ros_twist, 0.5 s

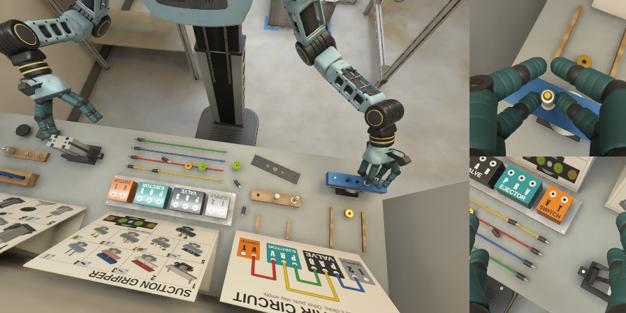R 447 -301 286, 58 34 -74, 50 -87 0, 112, tips 19 -66 131, 19 66 131, -19 66 131, -19 -66 131. L 431 618 138, 64 31 -70, 42 -91 -2, 2, tips 19 10 129, 19 -9 129, -19 -13 131, -19 14 131. Base. Camera 651 225 803, -33 -9 -94, -17 98 -4

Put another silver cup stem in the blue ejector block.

right_twist: {linear: {x: 0.000, y: 0.000, z: 0.000}, angular: {x: 0.00, y: 0.00, z: 0.00}}
right_gripper: {position: 0.112}
right_thumb: {thumb_x: 0.000, thumb_y: 0.000, thumb_z: 0.000}
right_index: {index_x: 0.000, index_y: 0.000, index_z: 0.000}
right_middle: {middle_x: 0.000, middle_y: 0.000, middle_z: 0.000}
right_ring: {ring_x: 0.000, ring_y: 0.000, ring_z: 0.000}
left_twist: {linear: {x: -0.072, y: -0.068, z: 0.043}, angular: {x: 0.00, y: 0.00, z: -0.08}}
left_gripper: {position: 0.034}
left_thumb: {thumb_x: 0.000, thumb_y: 0.015, thumb_z: 0.003}
left_index: {index_x: 0.000, index_y: -0.016, index_z: 0.003}
left_middle: {middle_x: 0.000, middle_y: -0.018, middle_z: 0.003}
left_ring: {ring_x: 0.000, ring_y: 0.017, ring_z: 0.003}
cmd_vel: {linear: {x: 0.000, y: 0.000}, angular: {z: 0.000}}
